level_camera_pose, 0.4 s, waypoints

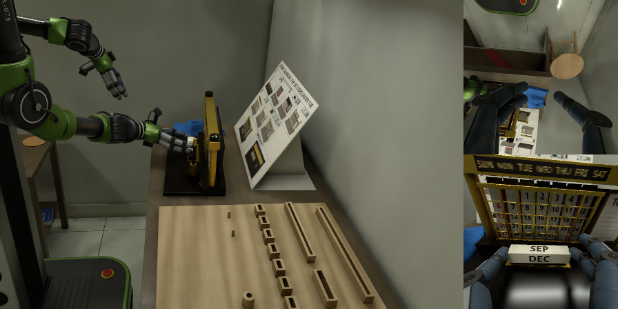R -97 569 1106, 97 25 7, 11 -16 -98, 101, tips 0 -58 145, 12 67 147, -12 52 148. L -341 481 1280, 47 88 6, -13 1 99, 39, tips 0 29 145, 12 -28 146, -12 -28 147. Base. Camera 1423, 4 48 88, 100 -7 0
R476642526597525507511484402101t500500500i500500500m500500500 L415620570547588506487501599039t500500500i500500500m500500500 B500500500

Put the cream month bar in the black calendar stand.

R476642526596526507511485402086t500518501m500475499 Lt500499500m500500499
